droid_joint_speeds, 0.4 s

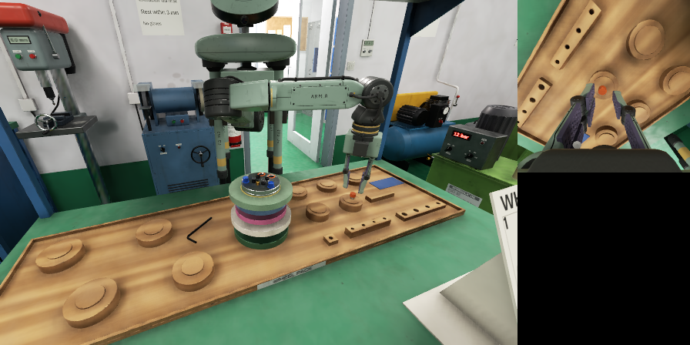R joints 18 110 -84 103 111 -91 116, 617 283 86, 0 0 -100, -51 -86 0, 30. Torso joints 617. Base. Camera 1175 -23 418, -89 6 -45, 7 100 -1

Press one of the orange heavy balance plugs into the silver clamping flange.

[-0.01, -0.06, -0.06, 0.02, -0.07, 0.04, 0.01, 0.75, 0.000, 0.000, 0.000, 0.000]
